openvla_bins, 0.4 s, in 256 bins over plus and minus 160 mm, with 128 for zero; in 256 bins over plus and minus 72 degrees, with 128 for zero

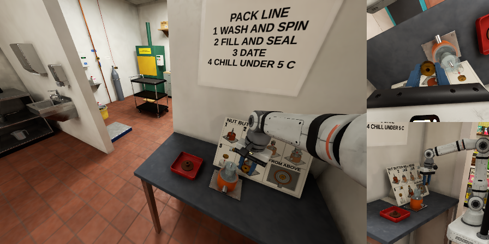R 256 192 503, 0 86 50, -70 -36 61, 30. Base. Camera 609, 0 -86 -51

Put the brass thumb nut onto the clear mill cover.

112 112 150 128 107 116 0 128 128 128
